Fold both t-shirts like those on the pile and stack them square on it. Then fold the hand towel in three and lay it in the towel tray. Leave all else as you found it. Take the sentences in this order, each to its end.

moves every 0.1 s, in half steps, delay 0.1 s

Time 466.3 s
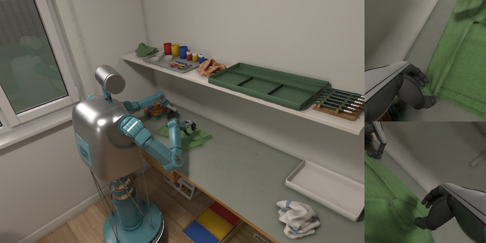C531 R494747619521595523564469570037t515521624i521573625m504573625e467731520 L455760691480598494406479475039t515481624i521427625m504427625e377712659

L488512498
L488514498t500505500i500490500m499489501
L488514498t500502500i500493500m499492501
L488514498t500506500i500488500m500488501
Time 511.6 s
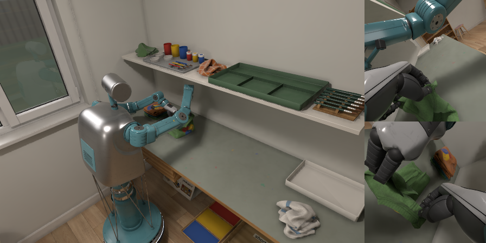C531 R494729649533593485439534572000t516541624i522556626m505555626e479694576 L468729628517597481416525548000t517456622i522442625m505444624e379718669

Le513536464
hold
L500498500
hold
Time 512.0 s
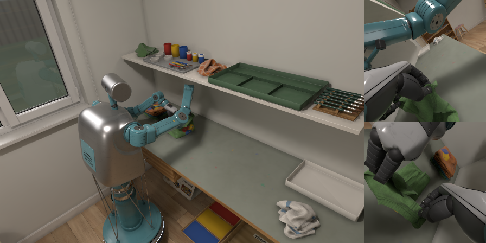C531 R494729649533593485439534572000t516541624i522556626m505555626e479694576 L468729628517597481416525548000t517456622i522442625m505444624e381726662

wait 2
R500500498 L500500498
R505500493 L504500493 B500501503
R511500484500502500500 L509500485500502500500 B501502506
R515500476500504500500 L512500480500504500500 B502504508
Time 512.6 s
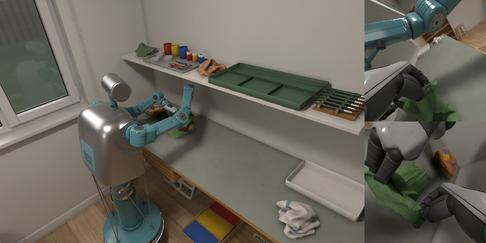C531 R494729649533593485439534571000t516541624i522556626m505555626e479695576 L468729627517597481415524547000t517456622i522442625m505444624e381726662

R518500469500506500500 L516500472500506500500 B503505511
R524500462500506500500 L519498467500506498500 B503506514
R527500456500508500500 L522498461500508498500 B503507516
R530500451500508500500 L525500458500508500500 B503507518
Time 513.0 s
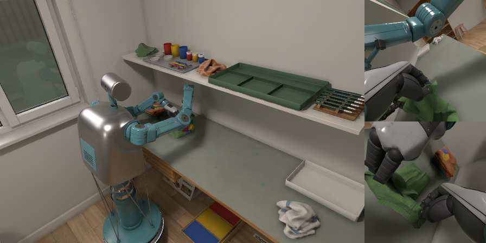C531 R494729649533593485439533572000t516541624i522556626m505555626e482698576 L468729628517597481416524548000t517456622i522442625m505444624e381725662

R533500445498508500500 L528500452500508500500 B504508519
R536500440498508500500 L528500449500508500500 B504509521
R537500438500510502500 L529500447498510500500 B504509522
R537500438500510500500 L529500447500510500500 B504509522
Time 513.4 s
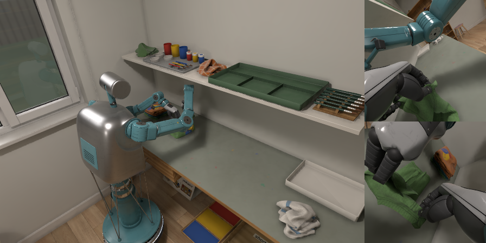C531 R494729649534593485439534572000t516541624i522556626m505555626e486702577 L468729627517597481416524548000t517456622i522442625m505444624e380723662

R539500438500510500500 L531500445500510500500 B504509522
R538500440498510500500 L531500447500508500500 B504509522
R536500442498510500500 L528500449500508498500 B504509521
R534500443500508500500 L528500452500508498500 B504509520
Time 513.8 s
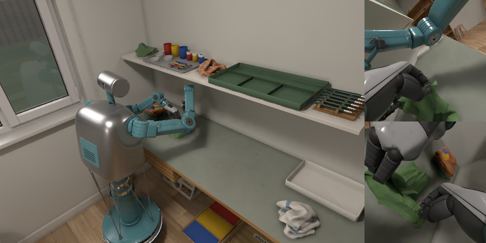C531 R494729649533593485439534572000t516541624i522556626m505555626e489706578 L468729627517597481416524548000t517456622i522442625m505444624e379721661

R531500447500508502500 L525500456500508500500 B504508518
R528500452 L522498460500508500500 B503507516
R524500460500506500500 L519500463500506500500 B503506515
R521500465500506500500e515498466 L516500471500506500500 B502505512
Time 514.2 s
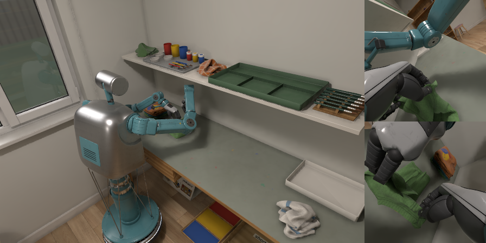C531 R494729649533593485439533572000t516541624i522556626m505555626e491708579 L468729627517597481416524548000t517456622i522442625m505444624e378719660

R517500475498504500500 L512500478 B502504509
R512500482498502500500 L509500483 B501503507
R506500491500502500500 L506500491
R503500496 L502500498500502500500
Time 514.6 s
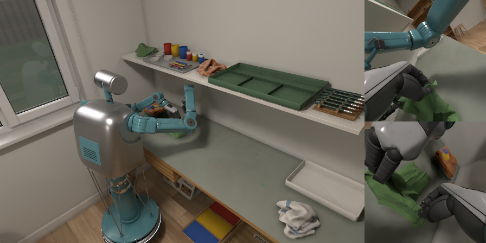C531 R494729649533593484439534572000t516541624i522556626m505555626e492708579 L468729627517597481416524548000t517456622i522442625m505444624e377718659

hold
L500500500
hold
hold
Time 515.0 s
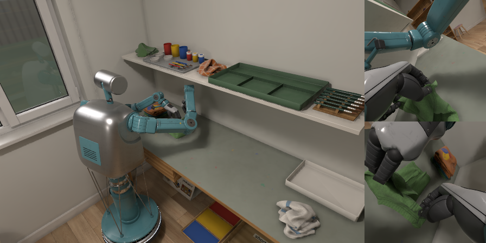C531 R494729648533593484439534572000t516541624i522556626m505555626e492708578 L469729627517597481416524549000t517456622i522442625m505444624e377718659

hold
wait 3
R490502510497500495500 L492504511498500498500e485502515
R477506524494498491500e493490523 L481508523495500495500e469506533
R464512538492498488500e491482535 L468512537491500492500e452510546
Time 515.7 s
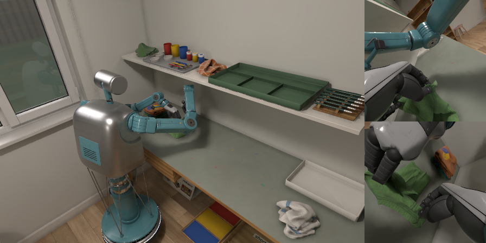C531 R494729649534593484440535572000t516541624i522555626m505555626e491708579 L468729627518597481416525549000t517456622i522442625m505444624e376718660

R459516543491498486500 L463516544488502489500e439512551
R459518543489498484500 L461520543488502487500e436514545
R461518541489496482500 L463522542488502487500e442524527
R464520540489496482500 L466524536488502489500e449532512
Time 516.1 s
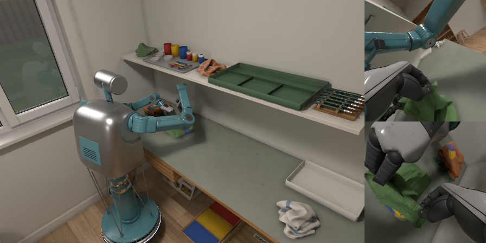C531 R486732657543587478443546568000t516541624i522555626m505555626e488705589 L461732636525593474419534547000t517456622i522442625m505444624e365720670

R468524537489496484500 L471524533488502489500
R471528533489496484500m500486492 L474526530489500492500
R471530531489496482500 L474528528491500492500
R472532527489496482500 L476530528491500492500
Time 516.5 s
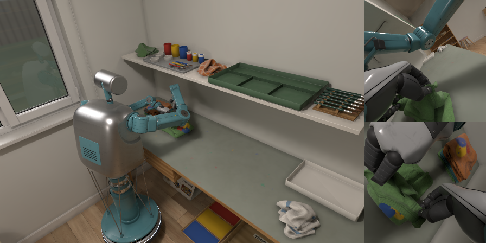C531 R480736665555579472447558562000t516541624i522555626m506555625e481704599 L455737642531589466422544544000t517456622i522442625m505444624e355727671

R475532526489496484500 L476532530491500494500
R477534522489494484500 L480532527491500494500
R480534520489494484500e468494530 L484532519493500493500
R485530515491496486500e475490524 L489528516495500495500
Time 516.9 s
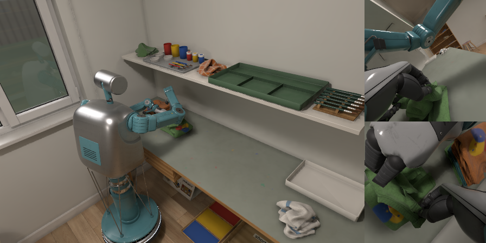C531 R475743670565569468454570555000t516541624i522555626m507555625e473704607 L450744648536585461425551541000t517456622i522442625m505444624e348732670

R489524512494498489500e480492517 L491522513496500497500
R495514505 L497512506496500497500
R500504502 L498504502
hold
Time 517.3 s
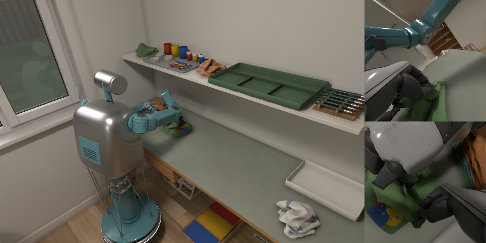C531 R472748673571561466459576550000t516541624i522555626m507555625e469703611 L448748651539582458426555539000t517456622i522442625m505444624e345735668

L500500500
hold
R500502500 L500502498
R500508500 L500506498
R500512500 L500510498
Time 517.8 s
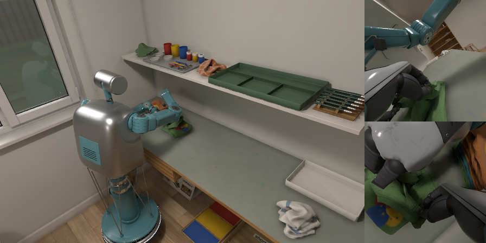C531 R473748673571562466459576551000t516541624i522555626m507555625e469703611 L448748650539582458426555539000t517456622i522442625m505444624e345735668

R498514500 L500514498
R498512502t504535480i497475487m498488493 L500514498t503470483i497524488m500511495
R497510504t502521491i498486494m498494497 L498510500t501485493i498515494m499506498
R499508504t499500499i499500499m498503500 L498506502t499506501i498500499m499496500
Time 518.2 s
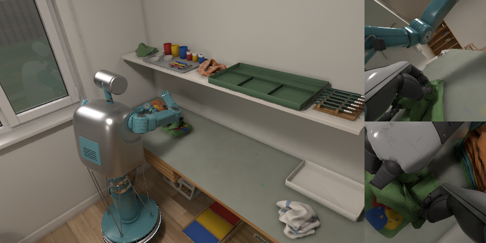C531 R472751673571562466459576551000t516540624i522555626m505555625e468704611 L448751650539582458426555539000t517456622i523442625m505444624e345736667

R497506504t499489501i500509500m500509501 L497506504t498514502i499494500m499492501
R497504504t499493501i500504500m500505500 L497504506i500495500m500494501
R497502506t500488501i500509500m500508500 L495502507t499515502i500491501m500491501
R497502506t500496500i500503500m500503500 L493502507t500506500i500496500m500496500
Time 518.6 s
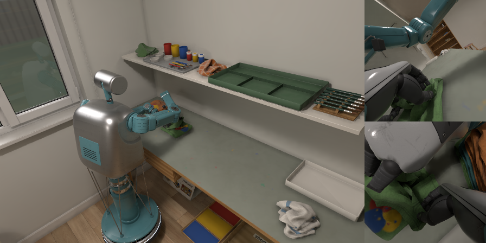C531 R472752674571562466459576551013t515533625i521561626m504561625e467704612 L448752651539582458426555539016t515468624i521437625m504437625e345737667

R495500507502500502500t500493500i500507500m500507500 L493502505502500500500t500508500i500493500m500492500
R495494507505500505500t500498500i500502500m500502500 L495498505504500503500t500502500i500497500m500497500
R495488507508500510500t500493500i500507500m500507500 L495490507507500505500t500507500i500493500m500493500
R495480505511502514500t500497500i500503500m500503500 L494478509509500508500t500504500i500496500m500497500
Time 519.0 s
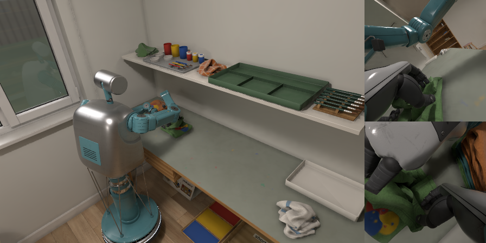C531 R471751675569564467457573552026t515527625i521567625m504567625e466704613 L446752652538583459426554540031t515476624i521430625m504430625e344736668

R493470507513502517500t500492500i500508500m500507500 L492468511508500510500t500506500i500494500m500494500
R495466507513502515500t500497500i500502500m500502500 L492466511509500508500t500503500i500497500m500497500
R495470507510502512500t500494500i500505500m500505500 L493472507507502505500t500503500i500497500m500497500
R495478505507502507500 L495484505505502505500
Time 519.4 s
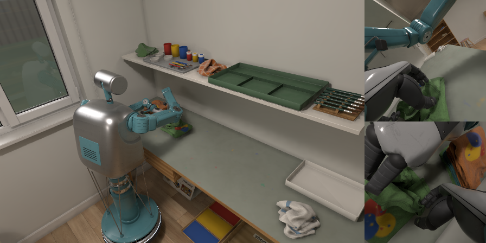C531 R469746677561574473450563559038t515520625i521574626m504573626e470703610 L444746654533588465423546543043t515482624i521424625m504424625e344732672

L498492502502500502500
hold
L500500500
hold
hold
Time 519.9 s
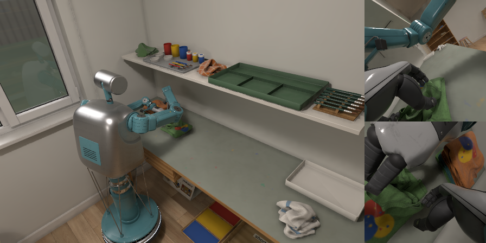C531 R468744677560576474449561561045t515517625i521577626m504577626e471703610 L444744655532589466422545544045t515483624i521423625m504423625e344730674

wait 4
R495500503503500505500 L495500503502500502500
R492498509506500509500t501499500i500501500m500501500 L492498509505500505500t500502500i500499500m500499500
R487498514508502512500 L489496516507500505500
R485498515509502514500t500499500i500501500m500502500 L488496520509500506500i500498500m500498500
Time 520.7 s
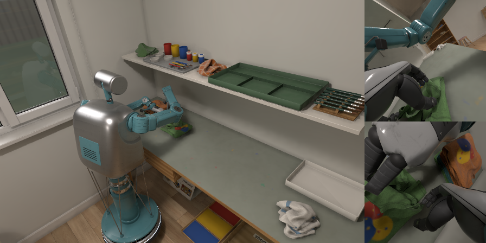C531 R467744678557578476447558562045t515517625i521577626m504577626e471703610 L443744656530590467421543545045t515483624i521423625m504423625e343730674

R482498517511502516500t500499500i500502500 L484498521509500508500
R485498515513502517500t500498500 L482498517508500510500t500501500
R487500514511502514500m500501500 L485496513507500507500m500499500
R492500511508502510500 L490496510505500505500
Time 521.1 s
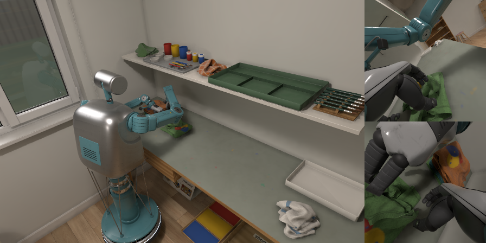C531 R464744682548586481442547567048t515515625i521579626m504579626e471704609 L440744660525593473419536547049t515485624i521421625m504421625e342727677

R497500506503502505500
L498500502
hold
hold
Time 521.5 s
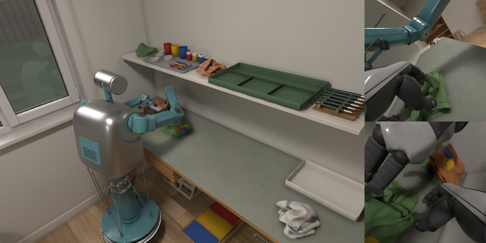C531 R462744683543589484441542569050t515514625i521579626m504579626e471705609 L438743661523594475419533548049t515485624i521421625m504421625e342725678

hold
R504498501502500502500i500501500 L503492496506502503500t501502500i500498500m500499500
R510496502503500505500t500498500i500502500m500502500 L507484493511502508500t501503500i500497500m500498500
R516492503505500505500 L515476487514504513500t500504500i500496500m500496500
R518490501507500505500t500498500i500502500m500502500 L518474483517504516500t500502500i500498500m500498500
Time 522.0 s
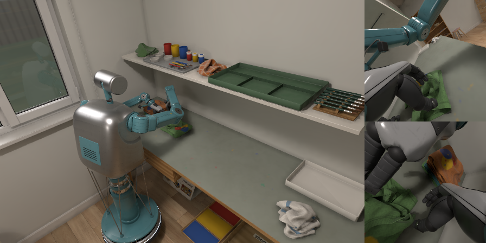C531 R463743684542589485440540570051t515514625i521580626m504580626e472705608 L439742661520595478418529550052t515487624i521420625m504420625e343723679

R520490502509500508500 L520474481519506516500t500505500i500495500m500495500
R520490502509500508500t500498500i500502500m500502500 L522478484521506516500t500502500i500498500m500498500
R520492502507500507500 L524484482519506516500t500506500i500494500m500494500e551450500
R516492501507500507500t500498500i500502500m500502500 L525488478519504516500t500502500i500498500m500498500e552452496
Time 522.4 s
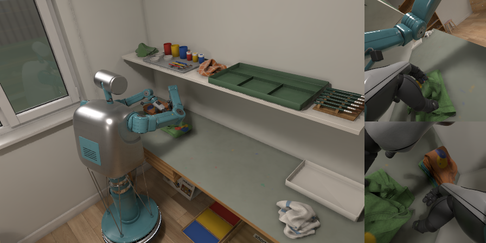C531 R467741684537592490439533572055t515512625i521582626m504582626e474705606 L442737658508599491418512556061t515491624i521415625m504415625e353715680

R514494501507500505500t500498500 L527494477519504516500t500505500i500495500m500495500
R512494500507500505500t500497500i500502500m500502500 L531500476517504516500t500502500i500498500m500498500
R513494498507500505500t500498500 L538502473517502518500t500504500i500496500m500496500
R511496498505500505500t500498500i500502500m500502500 L543504470517502516500i500498500m500498500e566456464
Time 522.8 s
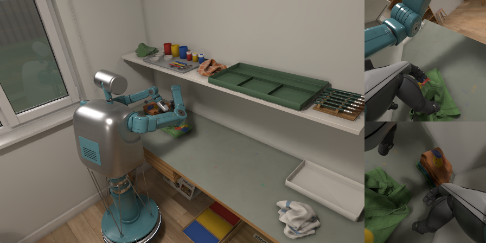C531 R470740685534594494437527573059t515510625i521584626m504584626e476706604 L447735654498600503419496559069t515495624i521411625m504411626e364706678

R511496496505500505500 L542506472517502516500t500504500i500497500m500497500e562448463
R509494496505500505500t500498500i500502500m500502500 L539508477517502516500e557448460
R509496496505500505500 L530512483516502513500t500503500i500498500m500497500e546458462
R509494498t500498500i500502500m500502500 L518514489512502511500e532470470
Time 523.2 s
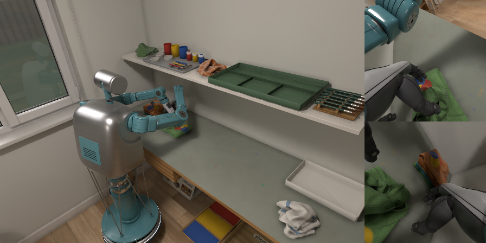C531 R472739684529596498436521574063t515508625i521586626m504586626e478707601 L456737649484597517422477558077t515499624i521407625m504408626e378696669

R511494496504500503500 L509516498507502505500e518486483
R511494496506500503500t500498500i500502500m500502500 L502520502e504494499
R509496496505500505500 L499526504e497500506
R507498495503500505500 L499530506e497502506
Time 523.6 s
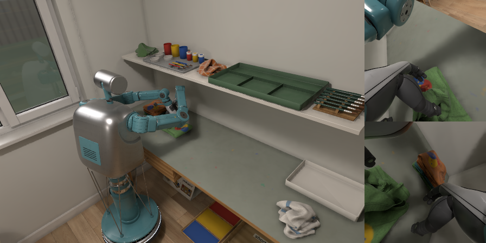C531 R474737684527596502436517575067t515506625i521588626m504588625e480707599 L458740648479595523424469558080t515501624i521406625m504406626e382692665

R507498495504500503500 L497528506500500500500e497504504
R505500497504500503500 L497522506
R502500498 L500512502
hold
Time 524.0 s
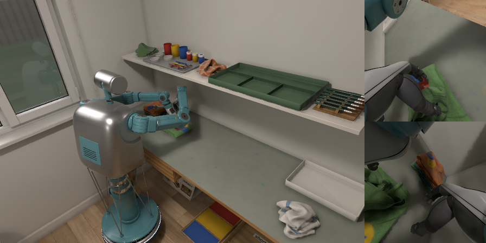C531 R475737683525597504435513575069t515505625i521589626m504589625e481708597 L458745649479595523424469557080t515501624i521406625m504406626e382693666

hold
hold
L496502499
R498500502 L494506499
R495500505 L489510502
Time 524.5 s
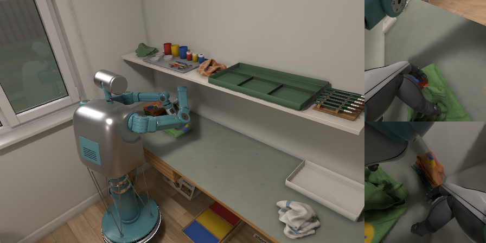C531 R476737683524597504435513575069t515505625i521589626m504589625e481708597 L458746649479595523424469558080t515501624i521406625m504406626e381693666

R493500507 L487512504
R493498507 L488508508
R493496505 L490502510
R495498505 L487498514
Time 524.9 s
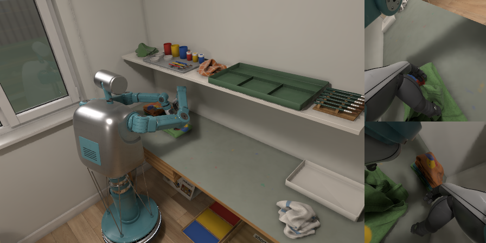C531 R474737684524597504435513575069t515505625i521589626m504589625e480708598 L455749649479595523424469558080t515501624i521406625m504406626e379694668

R495500505 L483498515
R495500505 L482500517
R495498505 L482500519
R496498507 L482498521
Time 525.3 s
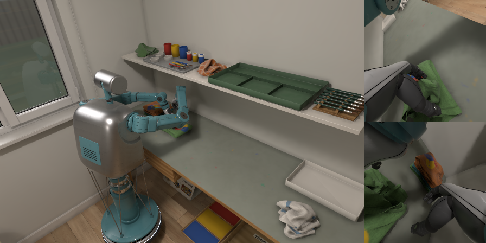C531 R473737685524597504435513575069t515505625i521589626m504589625e480708599 L452748653479595523424469557080t515501624i521406625m504406626e376695672

R496500507 L480496519
R497502506 L480494519
R495500505 L482492519
R495498505 L482490521
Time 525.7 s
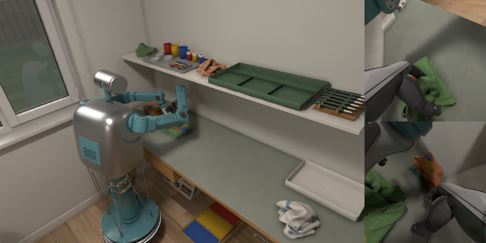C531 R472737686524597504435513575069t515505625i521589626m504589625e479707600 L448748657479595523424469558080t515501624i521406625m504406626e372695675

R495498505 L482488521
R495498505 L482486521
R495498507 L484488519
R495498507 L484492521
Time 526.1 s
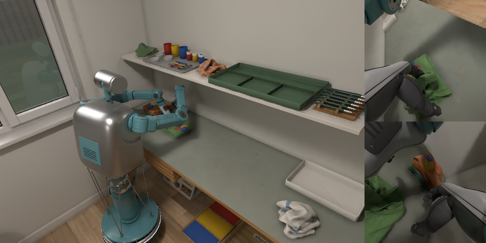C531 R471736687524597504435513575069t515505625i521589626m504589625e478707601 L444745661479595523424470557080t515501624i521406625m504406626e368694679

R495500505 L481494523498500498500
R495500505 L480498520495500495500e472498519
R495498505 L478502520493498495500
R497498506 L477504524493500495500
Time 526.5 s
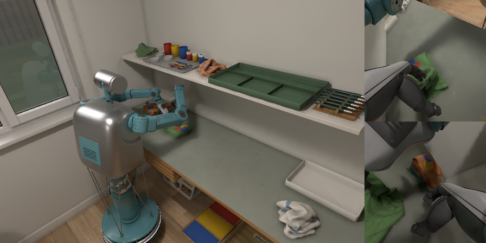C531 R470736689524597504435513575069t515505625i521589626m504589625e477706603 L440744665481596522424472558080t515501624i521406625m504406626e363694682

R497500506 L475508526493500495500
R495500505 L475510526493500495500
R493500505 L475514522493500493500
R495500505 L478514518493500495500
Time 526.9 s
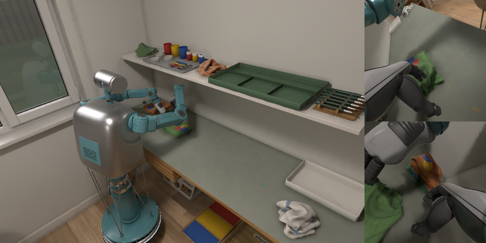C531 R470736690524597504435513575069t515505625i521589626m504589625e476706604 L436745670485597517422477559080t515501624i521406625m504406626e355696686

R497500504 L483510515494500497500
R498500502
L498502502
hold
